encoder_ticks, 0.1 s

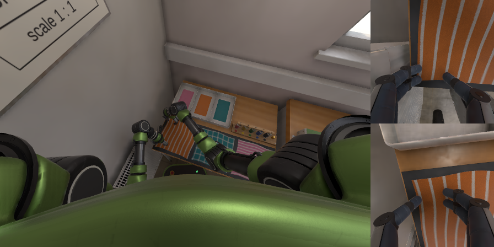R joints -31 11 82 25 -61 139, 494 80 30, 0 0 -100, -39 -92 0, 40, tips 0 -29 145, 12 28 146, -12 28 146. L joints 0 -17 111 38 -109 74, 327 158 33, 0 0 -100, -39 -92 0, 39, tips 0 28 145, 12 -28 146, -12 -27 146. Torso joints 698. Base. Head -3 66. Camera 92 -2 877, 40 -2 -91, -5 -100 0
1690,2172,2979,2333,1354,3626,40,0,-29,145,12,28,146,-12,28,146,2052,1860,3313,2484,813,2894,39,0,28,145,12,-28,146,-12,-27,146,698,0,0,2048,2013,2799

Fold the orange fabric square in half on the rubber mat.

1691,2170,2960,2339,1375,3614,39,0,-29,145,12,28,146,-12,28,146,2054,1861,3292,2480,829,2879,39,0,28,145,12,-28,146,-12,-27,146,698,0,0,2048,2012,2797
